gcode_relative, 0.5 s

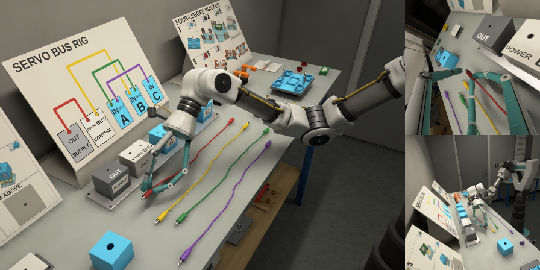R 598 222 46, 7 76 -65, 2 -65 -76, 22, tips 0 -36 200, 7 3 196, -8 2 196. Base. Camera 214 674 610, 39 -72 -57, -88 -47 -1

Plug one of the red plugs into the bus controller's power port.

G91 G1 X5.9 Y-12.1 Z43.1 A-13.5 B-23.3 C16.1 S6.6
